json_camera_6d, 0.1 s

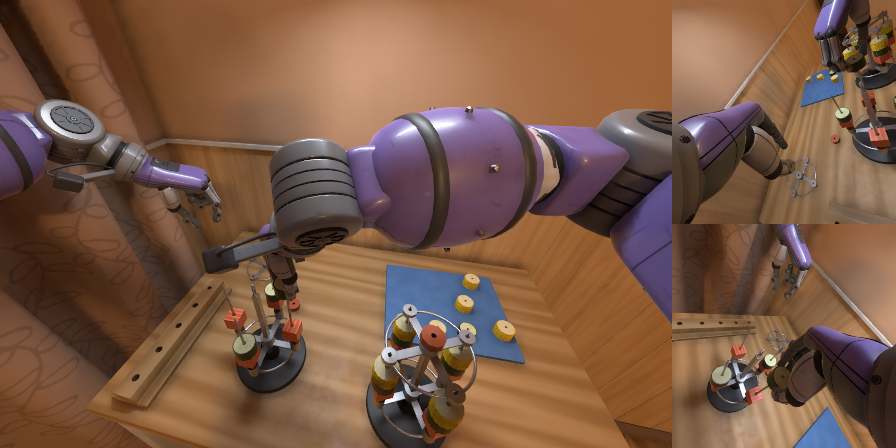R -79 90 379, 0 82 57, -47 -50 73, 29, tips 15 25 124, 23 69 125, 7 69 125, -10 43 56. L -261 -9 492, 10 74 67, -92 32 -22, 10, tips 15 -29 124, 15 -65 125, 7 -43 74, -10 -40 66. Base. Camera 534, 0 -82 -57
{"right": {"position": [-0.079, 0.090, 0.379], "rotation": [-0.884, 0.267, -0.384, -0.467, -0.501, 0.728], "gripper": 0.029, "thumb": [0.015, 0.025, 0.124], "index": [0.023, 0.069, 0.125], "middle": [0.007, 0.069, 0.125], "ring": [-0.010, 0.043, 0.056]}, "left": {"position": [-0.261, -0.009, 0.492], "rotation": [0.374, 0.596, -0.711, -0.922, 0.320, -0.217], "gripper": 0.010, "thumb": [0.015, -0.029, 0.124], "index": [0.015, -0.065, 0.125], "middle": [0.007, -0.043, 0.074], "ring": [-0.010, -0.040, 0.066]}, "base": [0.000, 0.000, 0.000]}

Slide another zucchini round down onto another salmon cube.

{"right": {"position": [-0.079, 0.092, 0.381], "rotation": [-0.884, 0.267, -0.384, -0.467, -0.501, 0.728], "gripper": 0.014, "thumb": [0.015, 0.034, 0.122], "index": [0.023, 0.064, 0.124], "middle": [0.006, 0.065, 0.124], "ring": [-0.010, 0.043, 0.056]}, "left": {"position": [-0.261, -0.009, 0.492], "rotation": [0.374, 0.596, -0.711, -0.922, 0.320, -0.217], "gripper": 0.010, "thumb": [0.015, -0.029, 0.125], "index": [0.015, -0.065, 0.125], "middle": [0.006, -0.043, 0.074], "ring": [-0.010, -0.040, 0.066]}, "base": [0.000, 0.000, 0.000]}
